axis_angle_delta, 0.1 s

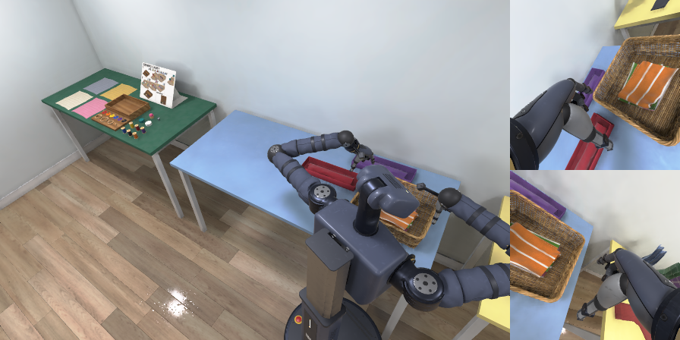R 463 -45 269, 0 1 -100, 97 23 0, 71, tips 15 -12 123, 15 104 124, 7 44 74, -10 40 66, -22 39 60. L 430 338 269, 1 0 -100, -97 23 -1, 72, tips 15 12 123, 15 -105 124, 6 -44 75, -10 -40 66, -22 -39 60. Base. Camera -512 -366 1336, 33 65 -69, 84 -54 -10

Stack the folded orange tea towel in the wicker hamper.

right position: -0.1 -2.7 1.9; rotation: -0.12 -0.02 -0.99 4.0; gripper: 7.1; thumb: 0.0 0.1 0.1; index: 0.0 0.2 0.0; ring: 0.0 0.0 0.0; little: 0.0 0.0 0.0
left position: -1.7 0.8 1.8; rotation: -0.02 0.11 0.99 4.5; gripper: 7.2; thumb: 0.0 0.0 0.0; index: 0.0 0.0 0.0; middle: 0.0 0.0 0.0; ring: 0.0 0.0 0.0; little: 0.0 0.0 0.0
base: 0.0 0.0 0.0
